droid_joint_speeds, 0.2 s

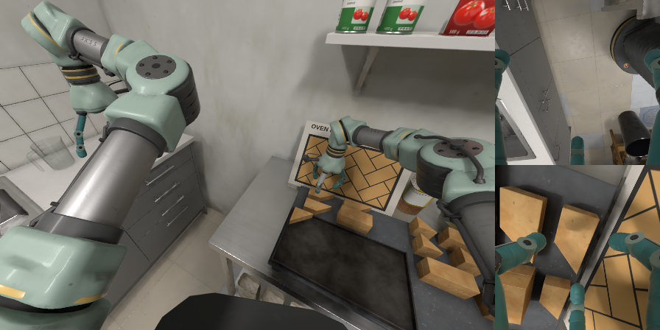R joints 96 19 -118 51 -94 88 -146, 655 -213 129, 0 0 -100, 84 -54 0, 75, tips 0 -46 146, 39 23 146, -40 23 146. L joints 111 -10 83 81 -63 -129 62, 485 434 379, 0 0 -100, 0 -100 0, 142, tips 0 82 147, 71 -41 147, -71 -41 147. Torso joints 486. Base. Camera 113 12 633, 77 11 -63, 14 -99 0

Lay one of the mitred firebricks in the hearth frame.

[-0.12, -0.04, 0.00, -0.13, 0.00, -0.08, -0.40, 0.47, 0.000, 0.000, 0.000, 0.000, 0.000, 0.000, 0.000, 0.000, 0.000, 0.00, 0.00, 0.00, 0.00, 0.00, 0.00, 0.00, 0.00, 0.000, 0.000, 0.000, 0.000, 0.000, 0.000, 0.000, 0.000, 0.000, 0.000, 0.000, 0.000, 0.00]
